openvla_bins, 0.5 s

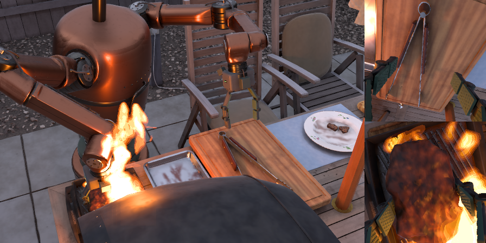R -257 251 1332, -9 62 78, 92 -26 31, 97. L 210 -7 1418, 14 91 38, 91 -27 31, 102. Camera 1064, -2 -79 -62

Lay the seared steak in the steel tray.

128 122 123 128 128 128 153 132 114 130 128 128 128 188
